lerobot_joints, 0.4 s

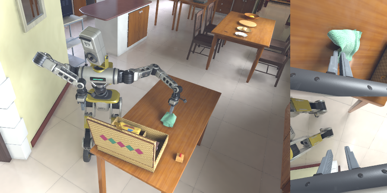R joints 140 25 -123 137 -60 55 0, 255 -87 200, 0 0 -100, 100 0 0, 32. L joints 98 139 -106 99 -81 75 19, 108 594 77, 27 -15 -95, 83 -46 31, 6. Torso joints 386. Base. Camera 1526 287 1287, -80 4 -60, 0 100 8
{"right_j1.pos": 139.7, "right_j2.pos": 24.5, "right_j3.pos": -122.7, "right_j4.pos": 137.4, "right_j5.pos": -60.4, "right_j6.pos": 55.4, "right_j7.pos": 0.4, "right_grip.pos": 29, "left_j1.pos": 98.5, "left_j2.pos": 138.6, "left_j3.pos": -105.7, "left_j4.pos": 98.7, "left_j5.pos": -80.6, "left_j6.pos": 74.8, "left_j7.pos": 19.0, "left_grip.pos": 6, "t1.pos": 385.5, "forward.pos": 0.0, "left.pos": 0.0, "turn_left.pos": 0.0}

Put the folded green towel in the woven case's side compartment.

{"right_j1.pos": 139.6, "right_j2.pos": 24.3, "right_j3.pos": -122.9, "right_j4.pos": 137.5, "right_j5.pos": -60.7, "right_j6.pos": 55.1, "right_j7.pos": 0.6, "right_grip.pos": 29, "left_j1.pos": 99.5, "left_j2.pos": 139.4, "left_j3.pos": -109.2, "left_j4.pos": 93.6, "left_j5.pos": -81.8, "left_j6.pos": 73.4, "left_j7.pos": 13.5, "left_grip.pos": 5, "t1.pos": 386.8, "forward.pos": 0.0, "left.pos": 0.0, "turn_left.pos": 0.0}
